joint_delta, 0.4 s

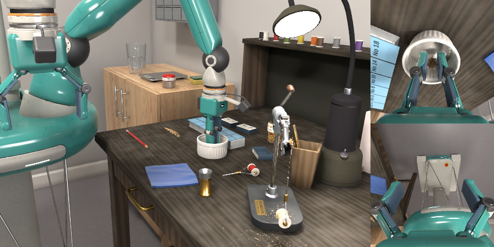R joints -35 48 77 -18 68 43, 492 64 233, 0 0 -100, 0 -100 0, 96. L joints 57 25 116 -27 25 -10, 270 528 40, 0 0 -100, 39 -92 0, 15. Torso joints 530. Camera 1029 -5 401, -82 48 -32, 50 87 1

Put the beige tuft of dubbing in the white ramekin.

L504516499486487512515
